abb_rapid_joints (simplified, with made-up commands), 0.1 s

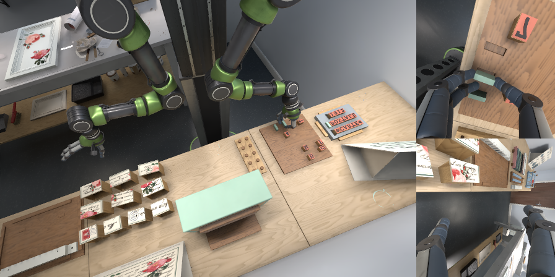R joints 70 -15 125 0 -100 0, 217 -596 1082, 26 -72 -65, 22 -61 76, 126, tips 0 -75 146, 12 74 147, -12 74 147. L joints 93 -34 109 39 -65 98, 130 388 888, -3 -2 -100, 90 43 -3, 26, tips 0 22 145, 12 -25 147, -12 -18 145. Torso joints 828. Base. Camera 611 -22 1799, -46 -2 -89, 15 98 -10
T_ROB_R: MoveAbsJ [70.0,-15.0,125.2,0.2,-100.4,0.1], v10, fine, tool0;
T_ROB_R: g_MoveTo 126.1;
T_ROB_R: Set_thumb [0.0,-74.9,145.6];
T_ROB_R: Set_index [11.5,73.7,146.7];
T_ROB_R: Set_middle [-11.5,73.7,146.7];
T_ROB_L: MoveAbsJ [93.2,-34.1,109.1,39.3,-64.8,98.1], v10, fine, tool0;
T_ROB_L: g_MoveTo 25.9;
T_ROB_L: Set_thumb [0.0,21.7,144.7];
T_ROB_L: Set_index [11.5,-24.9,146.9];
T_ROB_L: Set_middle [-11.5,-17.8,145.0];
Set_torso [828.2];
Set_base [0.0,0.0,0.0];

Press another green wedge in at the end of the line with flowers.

T_ROB_R: Set_index [11.5,73.6,146.8];
T_ROB_R: Set_middle [-11.5,73.6,146.8];
T_ROB_L: MoveAbsJ [93.1,-35.3,113.9,38.3,-67.7,100.8], v200, fine, tool0;
T_ROB_L: g_MoveTo 11.3;
T_ROB_L: Set_thumb [0.0,14.7,142.4];
T_ROB_L: Set_index [11.5,-14.3,144.0];
T_ROB_L: Set_middle [-11.5,-17.5,144.8];
